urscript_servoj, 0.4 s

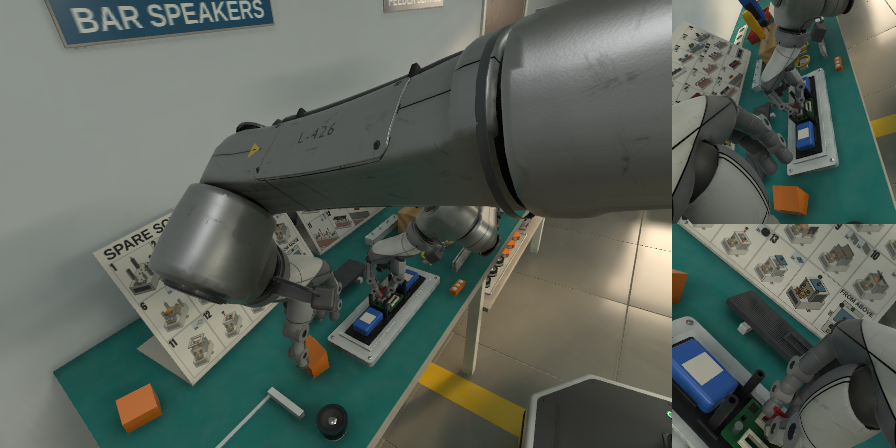R joints 65 6 -86 85 21 -79 98, 601 196 49, 7 5 -100, 99 10 8, 0, tips 18 44 133, 26 59 135, 6 58 134, -11 47 60. L joints 84 89 -96 88 144 -63 -81, 566 486 218, 0 0 -100, -21 98 0, 66, tips 12 -10 134, 26 -92 135, 7 -92 135, -11 -44 71. Torso joints 705. Base. Camera 347 745 565, 48 -73 -49, -86 -49 -11
servoj([1.1420, 0.1008, -1.5038, 1.4823, 0.3721, -1.3719, 1.7102]) # right
rq_move(255) # right
set_thumb([0.018, 0.044, 0.133]) # right
set_index([0.026, 0.059, 0.135]) # right
set_middle([0.006, 0.058, 0.134]) # right
set_ring([-0.011, 0.047, 0.060]) # right
servoj([1.4575, 1.5581, -1.6694, 1.5379, 2.5105, -1.0958, -1.4095]) # left
rq_move(92) # left
set_thumb([0.012, -0.010, 0.134]) # left
set_index([0.026, -0.092, 0.135]) # left
set_middle([0.007, -0.092, 0.135]) # left
set_ring([-0.011, -0.044, 0.071]) # left
set_torso([0.705])
set_base([0.000, 0.000, 0.0000])

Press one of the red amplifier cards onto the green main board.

servoj([1.1349, 0.0948, -1.5111, 1.4646, 0.3700, -1.3592, 1.7100]) # right
set_thumb([0.012, 0.064, 0.125]) # right
set_index([0.024, 0.051, 0.131]) # right
set_middle([0.006, 0.051, 0.130]) # right
servoj([1.4577, 1.5577, -1.6691, 1.5358, 2.5110, -1.0975, -1.4101]) # left
set_base([0.000, 0.000, 0.0004])
